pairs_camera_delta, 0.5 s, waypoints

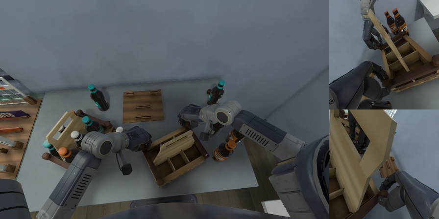R 99 68 725, -2 49 87, -85 -47 25, 16, tips 15 29 124, 23 58 125, 6 63 125, -10 43 56, -22 42 50. L -92 155 674, 1 50 87, -79 53 -30, 19, tips 15 -29 125, 25 -63 126, 6 -63 125, -10 -43 56, -22 -42 51. Base. Head -6 60. Camera 774, 0 -50 -87

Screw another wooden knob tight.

R: position x=+1 y=+0 z=+0 rotation rx=+0.0 ry=+0.1 rz=-0.3 grip=+4 thumb thumb_x=+0 thumb_y=-3 thumb_z=+0 index index_x=+0 index_y=+3 index_z=+0 middle middle_x=+0 middle_y=+2 middle_z=+0 ring ring_x=+0 ring_y=+0 ring_z=+0 little little_x=+0 little_y=+0 little_z=+0 | L: position x=-2 y=+0 z=-1 rotation rx=+0.0 ry=-0.2 rz=+0.0 grip=-15 thumb thumb_x=+2 thumb_y=-14 thumb_z=-4 index index_x=-3 index_y=+14 index_z=-5 middle middle_x=+0 middle_y=+7 middle_z=-3 ring ring_x=+0 ring_y=+1 ring_z=+0 little little_x=+1 little_y=+1 little_z=+1 | base forward=+0 left=+0 turn_left=+0.0 | head pan=-0.1 tilt=+0.0
